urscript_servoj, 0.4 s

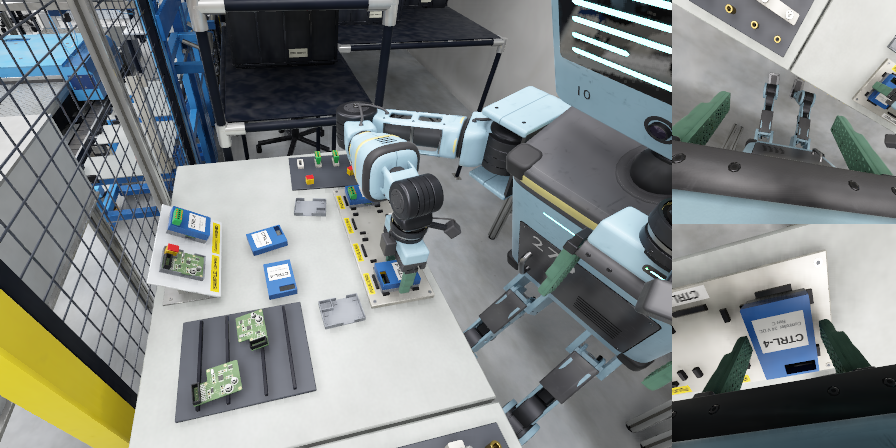R joints 108 56 -78 139 -92 96 99, 346 -210 38, -1 1 -100, 28 96 1, 74. L joints 143 27 -69 110 123 -110 94, 354 93 297, 0 0 -100, 0 -100 0, 110. Torso joints 377. Base. Camera 699 112 624, -37 -61 -70, -87 49 3
servoj([1.8911, 0.9744, -1.3673, 2.4300, -1.5986, 1.6736, 1.7300]) # right
rq_move(84) # right
servoj([2.4995, 0.4648, -1.1973, 1.9263, 2.1520, -1.9232, 1.6406]) # left
rq_move(0) # left
set_torso([0.377])
set_base([0.000, 0.000, 0.0000])

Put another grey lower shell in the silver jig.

servoj([1.9979, 0.8967, -1.3224, 2.3349, -1.4706, 1.7314, 1.6758]) # right
servoj([2.4928, 0.4674, -1.2001, 1.9305, 2.1479, -1.9198, 1.6388]) # left
set_torso([0.379])
